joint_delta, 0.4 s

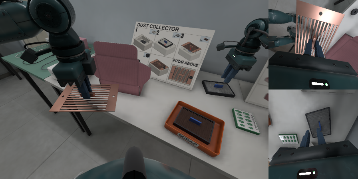R joints 96 57 -87 68 -90 99 -65, 530 -435 96, 0 0 -100, 97 -24 -1, 24. L joints 108 44 -84 119 110 -100 -13, 360 149 161, 0 0 -100, 100 1 0, 11. Torso joints 245. Base. Head 0 42. Camera 113 0 399, 74 0 -67, 0 -100 0

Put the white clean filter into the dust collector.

R489457497406491486430500 L501500500500501500500489 B500500500 E500500
